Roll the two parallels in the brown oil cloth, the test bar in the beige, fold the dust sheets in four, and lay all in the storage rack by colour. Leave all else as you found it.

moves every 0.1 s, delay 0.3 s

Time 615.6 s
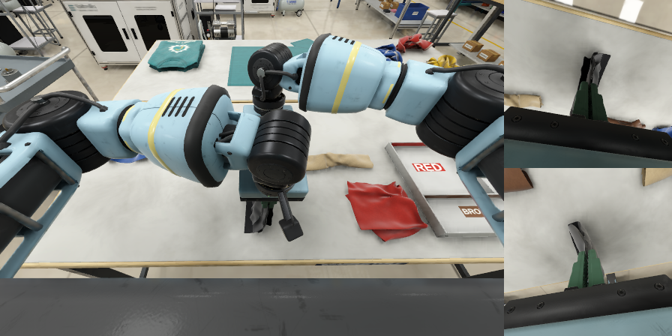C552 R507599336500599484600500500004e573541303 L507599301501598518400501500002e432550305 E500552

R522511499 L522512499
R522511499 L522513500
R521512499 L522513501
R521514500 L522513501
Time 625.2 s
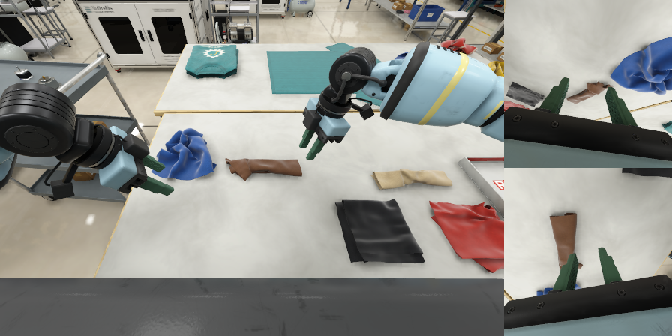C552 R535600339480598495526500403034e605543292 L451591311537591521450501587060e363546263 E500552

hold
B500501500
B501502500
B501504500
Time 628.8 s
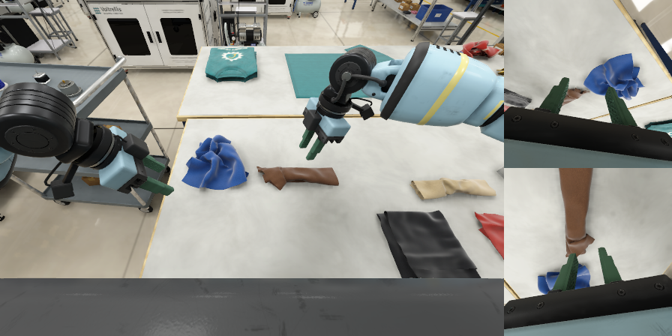C552 R535600339480598495526500403034e604543292 L451591311537591521450500587060e363546263 E500552

hold
hold
hold
hold
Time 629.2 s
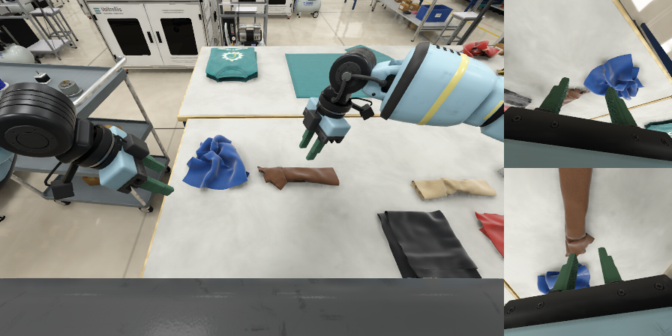C552 R535600339480598495526500403034e604543292 L451591311537591521450500587060e363546263 E500552

hold
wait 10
R495500499 L499501504500503501503
R489501499500499500500 L497502510500507502494
R480502501500498500500 L495506516499511503500
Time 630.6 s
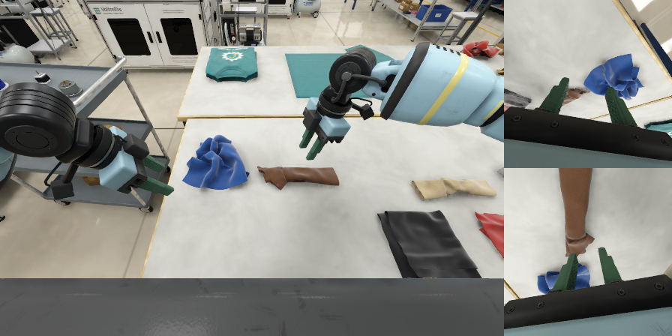C552 R535600339480598495526500403034e604543292 L451591311537591521450500587060e363546263 E500552

R474503503500498500500 L494509521498515505495
R471504503500498500500 L495511524499517505500
R471505502500497500500 L496513524499517505495
R471506501500497501500 L496515524499516506500
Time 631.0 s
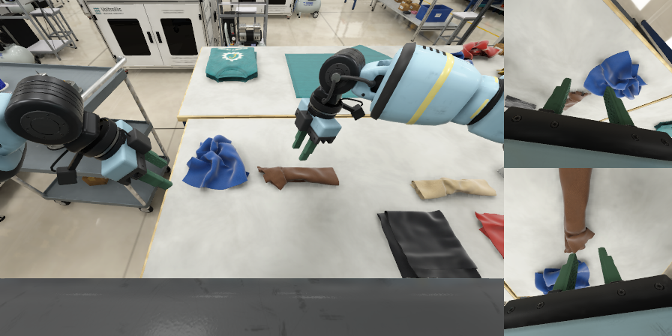C552 R527600339480598494528500404034e599543295 L449593318535593514465500594050e365547268 E500552

R470507501500498501500 L496516525499517506496
R470509502500498500500 L496518525499517506500
R470511502500497500500 L497519525499517505496
R470513502501497500500 L498520525500516505500e520503519
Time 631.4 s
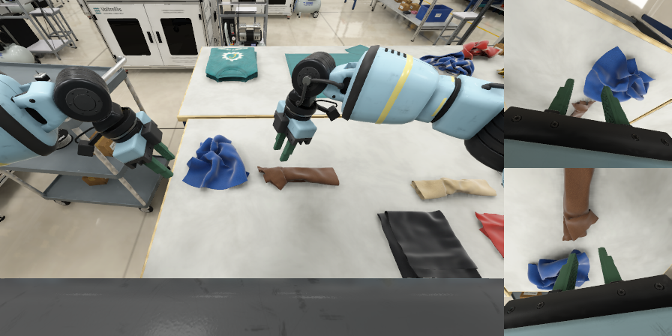C552 R514603340480598493532500405034e588545300 L447599329530595503490500599041e372549276 E500552

R470515502501497500503 L498522524501515506496
R469521503501497499500 L498525523502514506500
R470527503501497499500 L498529522502513505500
R476524504501498499495 L498525517501510504500
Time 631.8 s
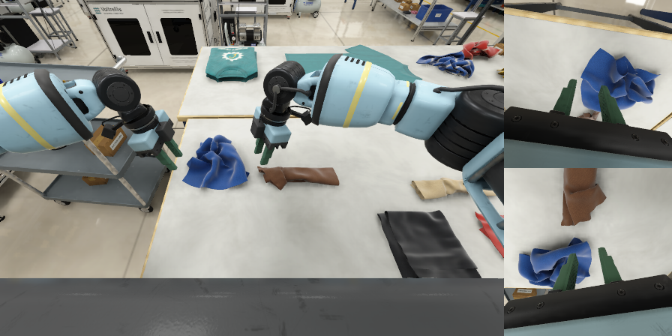C552 R501609341481598493536500407034e576548303 L446608339522597496514501599033e381551285 E500552

R484517503500499500500 L499518511501507503500
R492507502500499500500 L500508505
R497502500 L501502501501501501503
L500500500
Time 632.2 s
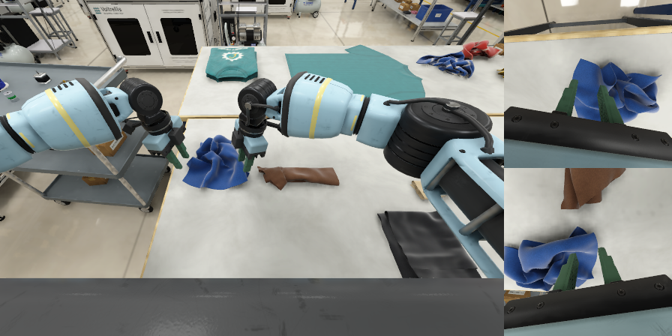C552 R491618343482598492539500408032e564554303 L446619347515599494530501595033e389555290 E500552

L500500500500500500496
hold
hold
hold
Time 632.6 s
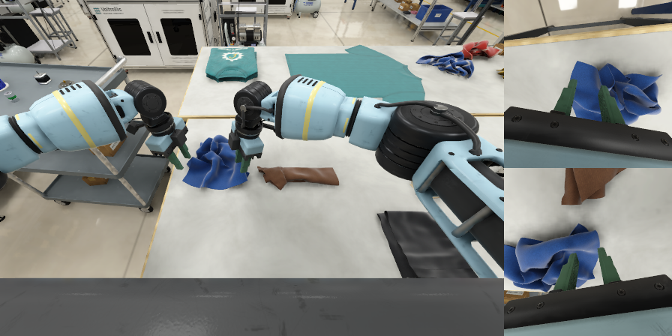C552 R490619343483598492540500408032e562554304 L446619347515599495531500595032e389556290 E500552

L501506496501501500500
L503512493501503500497
L503519491502506501507
L502522492502508502500e499506498
L502524495502507501500e502507500
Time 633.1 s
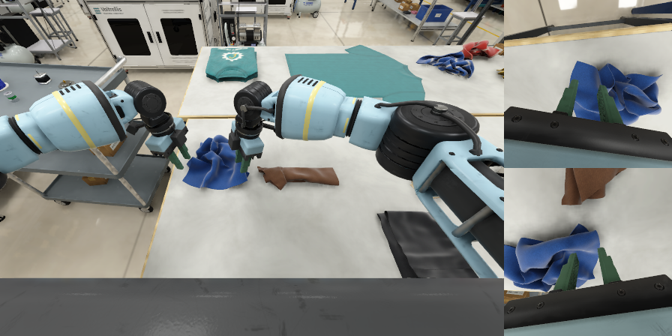C552 R490619343482598492540500408032e562554304 L446621346515599495532500595029e389557290 E500552

L502521500501504500500
L501516502
L501510502500501500503
L501504502
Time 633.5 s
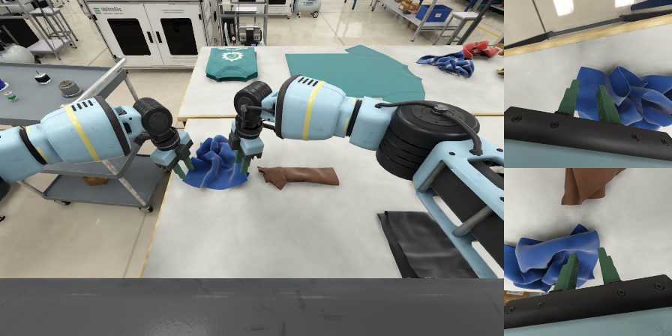C552 R490619343482598492540500408032e562554304 L447630343513599497541498591029e389560289 E500552

L501501501500500500496
L500500500
hold
hold
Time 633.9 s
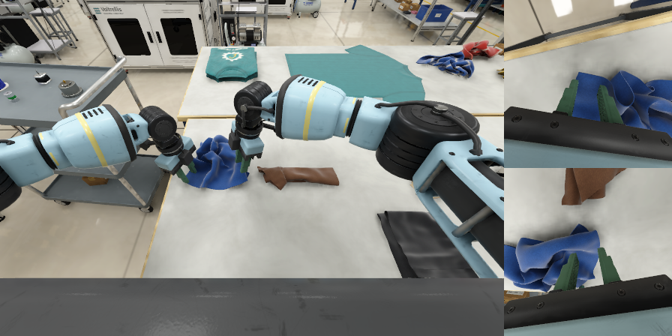C552 R490619343482598492540500408032e562554304 L447634344513599496542498591032e391562290 E500552

hold
hold
L501501502
L502502503
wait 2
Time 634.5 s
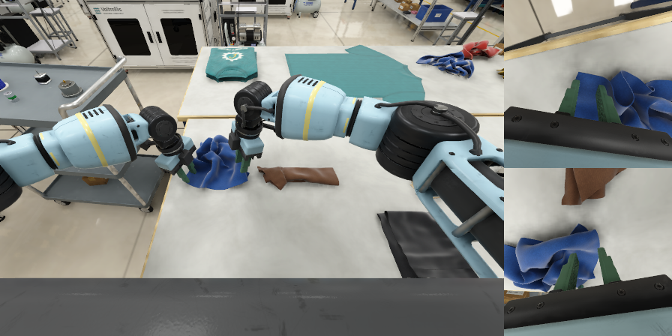C552 R490619343482598492540500408032e562554304 L447634344513599496542498591028e391562290 E500552

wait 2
L500501500
L500503501
L500504500
L500504500
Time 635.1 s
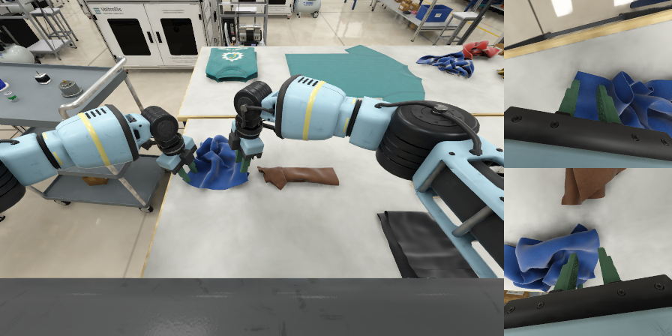C552 R490619343482598492540500408032e562554304 L448635345513599496542498591028e391562290 E500552

hold
hold
hold
hold
L500504500501500500494
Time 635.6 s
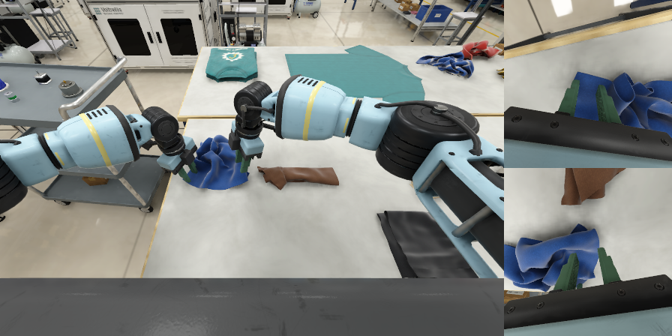C552 R490619343482598492540500408032e562554304 L448635345513599496542498591028e392562291 E500552

hold
L500504500500500500500
hold
L500504500500500500497
hold
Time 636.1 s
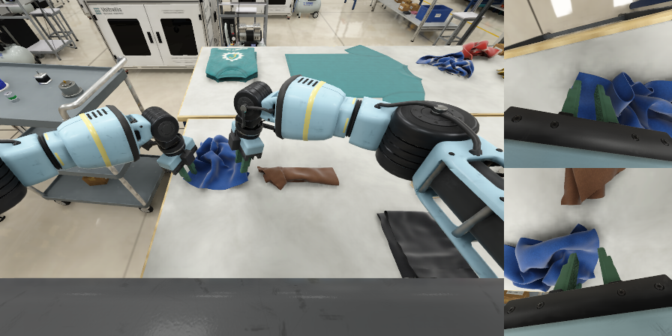C552 R490619343482598492540500408032e562554304 L448635345512599497542498591022e392562291 E500552

hold
hold
L500504500500500500495
hold
hold
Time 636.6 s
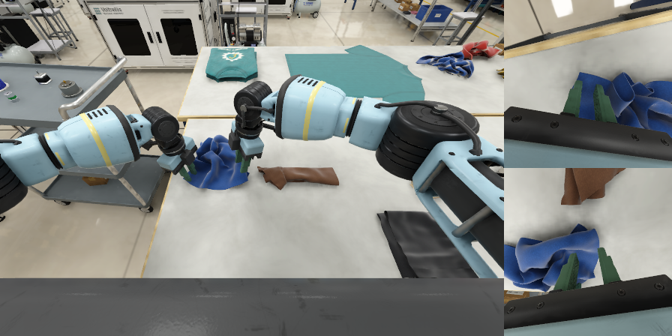C552 R490619343482598492540500408032e562554304 L448635345512599496542498591020e392562291 E500552

hold
L500503500501500499495
L500504500
hold
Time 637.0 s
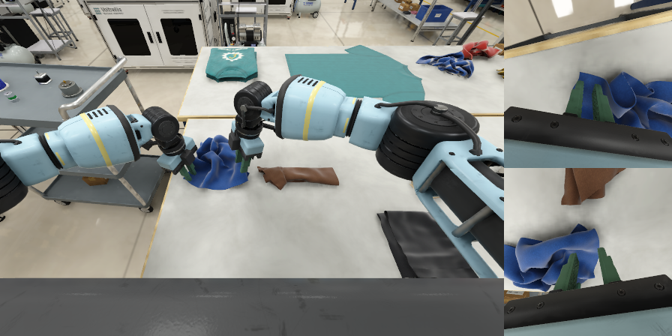C552 R490619343482598492540500408032e562554304 L448635345512599496542498591015e392562291 E500552

hold
L500504500500500500497
hold
hold
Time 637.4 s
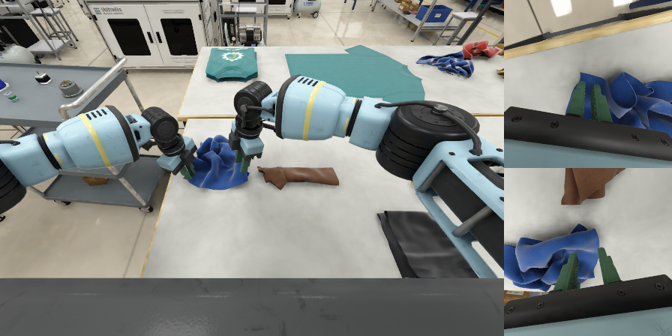C552 R490619343482598492540500408032e562554304 L448635345513599497542497591011e391562290 E500552

hold
L500504500500501500497
hold
L500504500500500500507
hold
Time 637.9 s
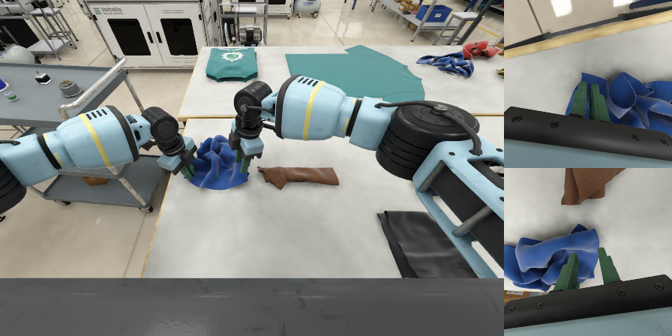C552 R490619343482598492540500408032e562554304 L448635345513599497542498591000e391562291 E500552

hold
hold
L500505499500500500495
hold
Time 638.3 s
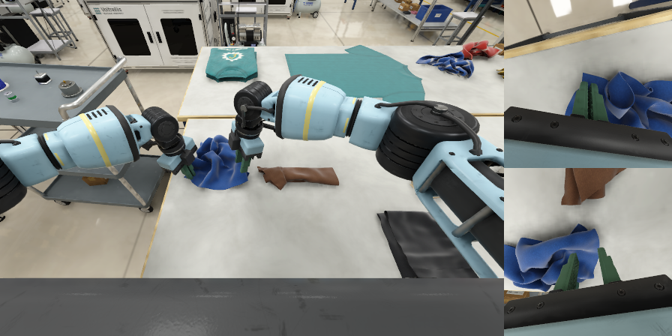C552 R490619343482598492540500408032e562554304 L448635346513599497542497591003e391562290 E500552

L500504499
hold
L500504499499500500500
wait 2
L500505499
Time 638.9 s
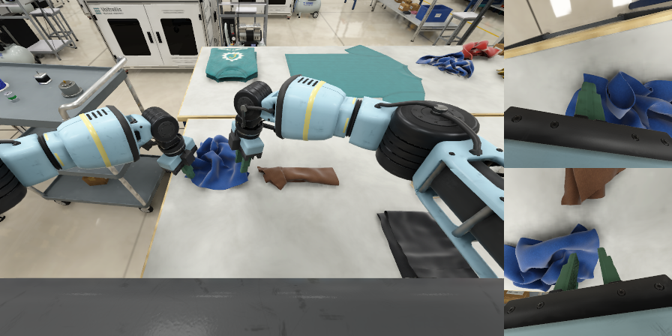C552 R490619343482598492540500408032e562554304 L448635345512599497542497591000e392562290 E500552

hold
L500504499
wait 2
L500500500
L500499499500500500514
L500497499500500500507
L500495499500500501522
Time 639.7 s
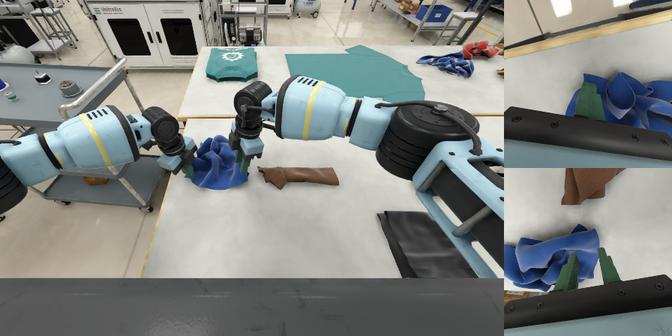C552 R490619343482598492540500408032e562554304 L448635345512599497542498591000e392562291 E500552

L500496500500500503500
L501499501500500504523
L501501501499500504500
L501501501
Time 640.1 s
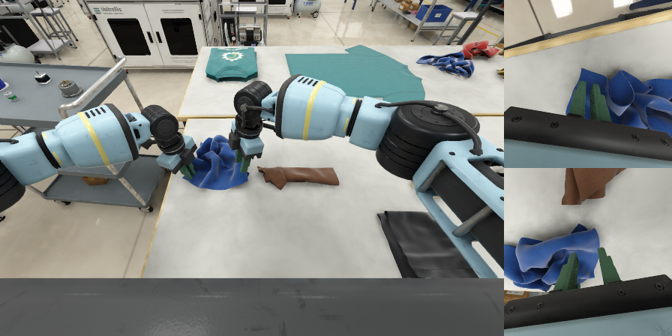C552 R490619343482598492540500408032e562554304 L448634345510599497542499591023e392561291 E500552

hold
hold
hold
L500500501
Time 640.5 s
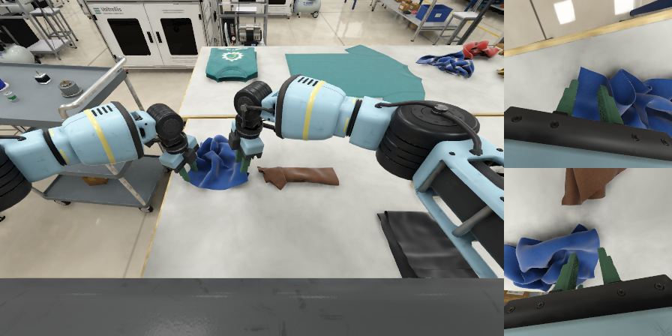C552 R490619343482598492540500408032e562554304 L448634345507600496542501591032e394561292 E500552

L499500503
L498500503
L498500503
hold
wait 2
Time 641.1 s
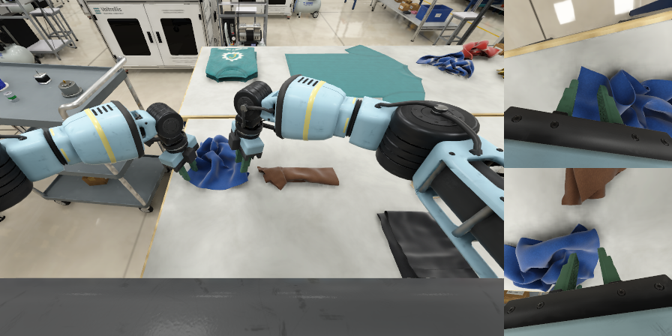C552 R490619343482598492540500408032e562554304 L448634346507600496542501591032e394561292 E500552

L500502500
L500503500
L500504500
L500505500
L500505500
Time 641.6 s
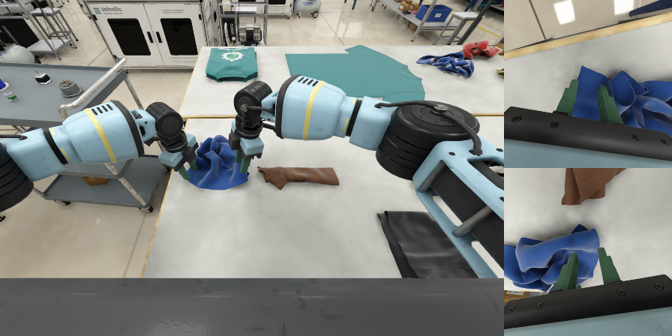C552 R490619343482598492540500408032e562554304 L447634347507600496542501591032e394562292 E500552

L500504500
L499505500
hold
L499505500500500501495
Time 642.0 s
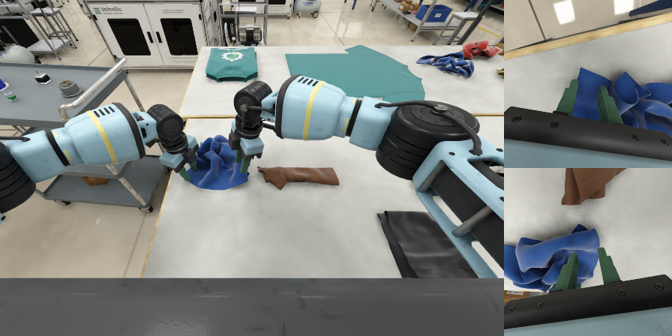C552 R490619343482598492540500408032e562554304 L447635347507600496542501591032e394562292 E500552

hold
hold
L500504499
L500504499499500500495
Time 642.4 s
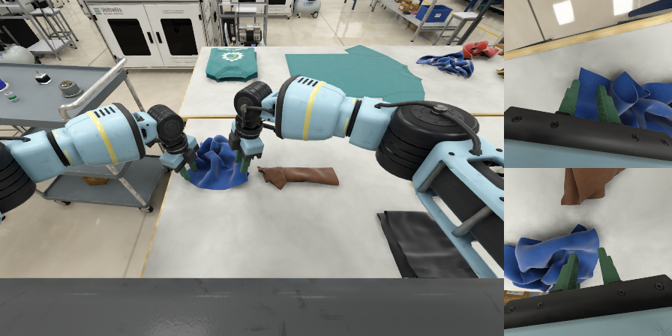C552 R490619343482598492540500408032e562554304 L447635347506600497542500591027e394562292 E500552

hold
hold
L499505499
L499505499499500500496
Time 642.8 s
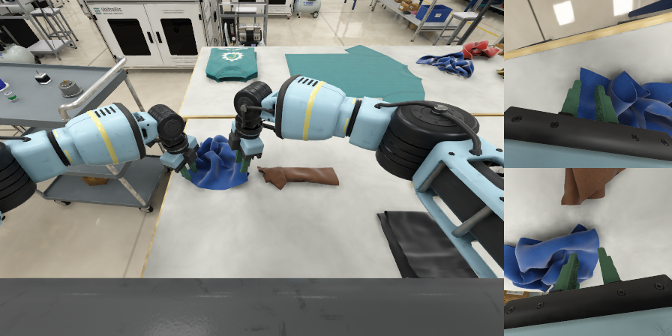C552 R490619343482598492540500408032e562554304 L448635347506600497542501591023e395562292 E500552

L499504499
hold
L499505499
L499505499500500500495
hold
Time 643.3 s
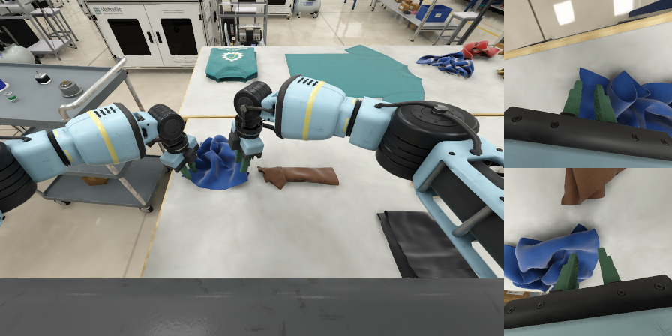C552 R490619343482598492540500408032e562554304 L447635347506600496542501591020e395562292 E500552

hold
hold
L499504498499500500495
hold
L499505499
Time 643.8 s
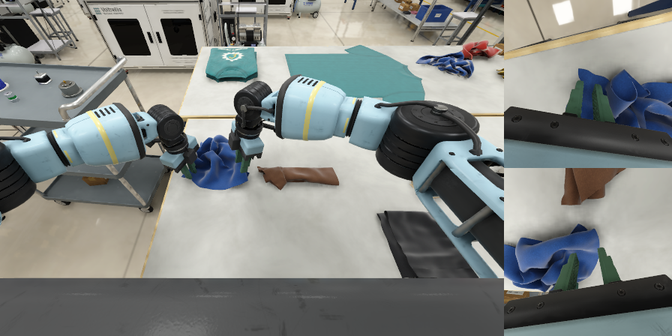C552 R490619343482598492540500408032e562554304 L447635347507600497542500591016e394562292 E500552

hold
L499505499499500500497
L499504499499500500497
hold
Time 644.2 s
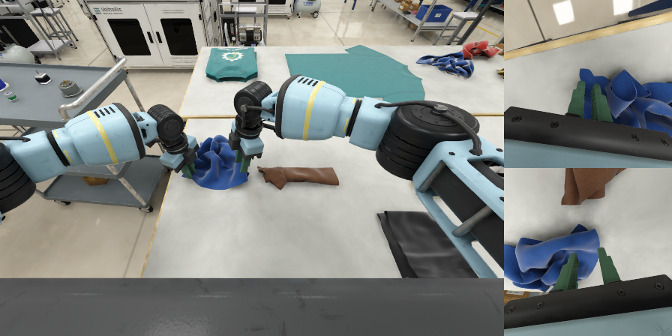C552 R490619343482598492540500408032e562554304 L447635347507600497542500591012e394562292 E500552

L499505499
L499505499500500500497
hold
L499505499499500500504
hold
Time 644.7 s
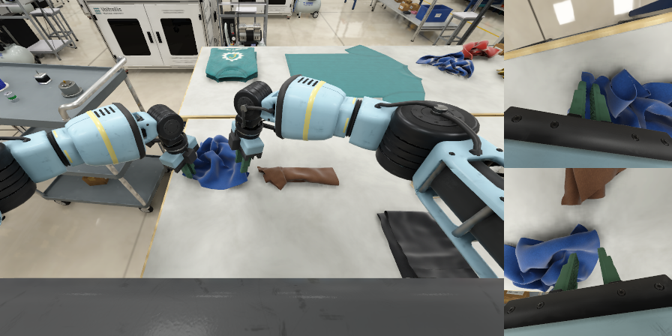C552 R490619343482598492540500408032e562554304 L447635347507600496542500591003e394562292 E500552

L499505499499500501495
hold
L499505499500500500500
hold
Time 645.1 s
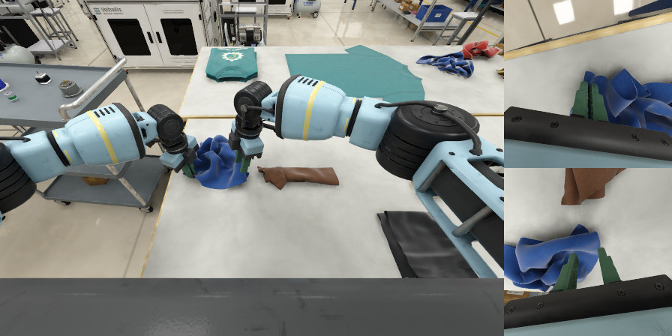C552 R490619343482598492540500408032e562554304 L447635347507600496542501591003e395562292 E500552

hold
hold
hold
hold
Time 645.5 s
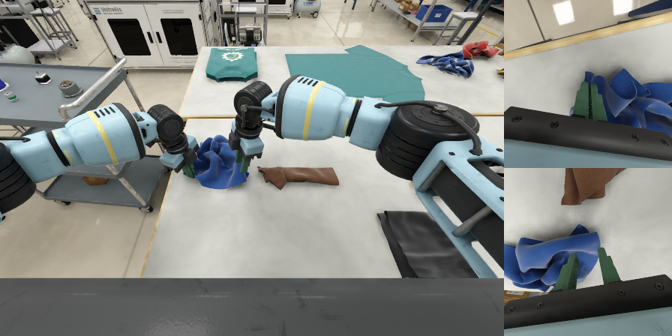C552 R490619343482598492540500408032e562554304 L447635347507600497542500591002e394562292 E500552

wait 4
L498498499
L496494498
L494486498
L491480497
L488481496
L487486495499499499500
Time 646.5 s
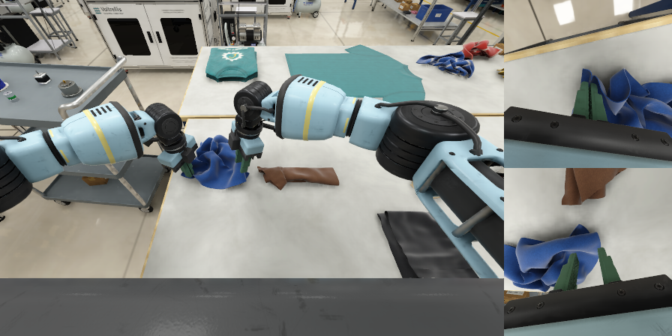C552 R490619343482598492540500408032e562554303 L446632346506600496542501591002e393561291 E500552

L485488494498498498500
L484489493498496497500
L483491491499496496500
L480492490499496496500
